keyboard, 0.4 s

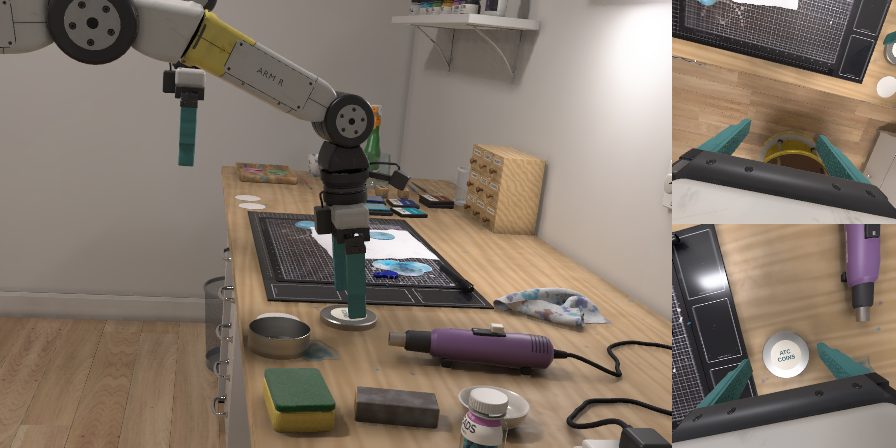R 55 369 1107, 14 99 2, 16 0 -99, 110. L -236 217 1339, 0 100 0, 16 0 -99, 110. Camera 1158, 2 23 97, 100 -9 0

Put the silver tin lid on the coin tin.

R> f12 s2 x10
